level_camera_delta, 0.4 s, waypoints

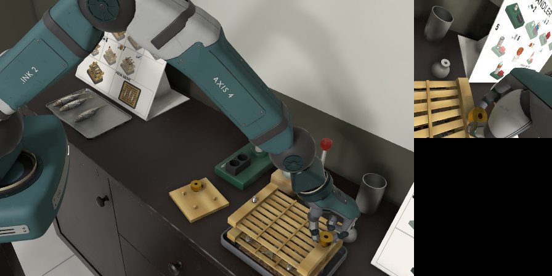R 235 630 530, -9 100 -4, 100 9 -3, 11, tips 15 29 124, 16 66 125, 6 45 63. Base. Camera 1597, 0 60 80, 100 -1 0

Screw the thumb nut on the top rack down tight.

R499500498516528497489t504514496i502486496m500499501 B500500500
